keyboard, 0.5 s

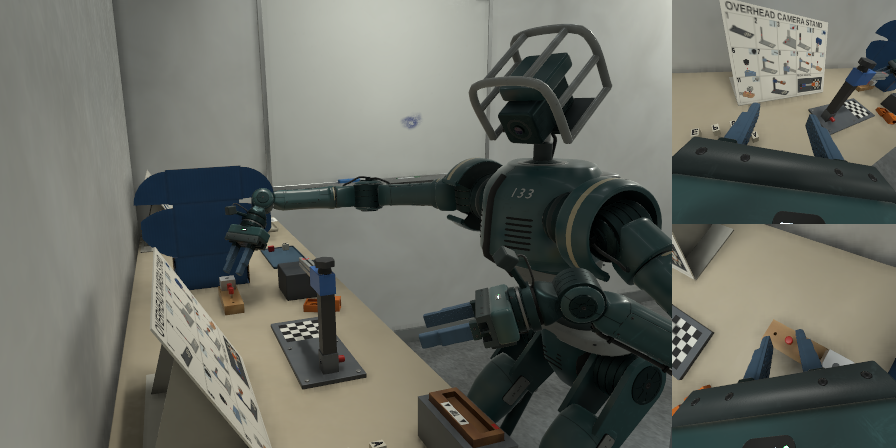R -285 424 1392, -34 76 -55, -86 -1 52, 33. L 129 332 756, -93 30 23, 24 0 97, 65. Base. Camera 526, -1 22 98, 100 3 0

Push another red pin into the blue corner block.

R> a8 f41 s8
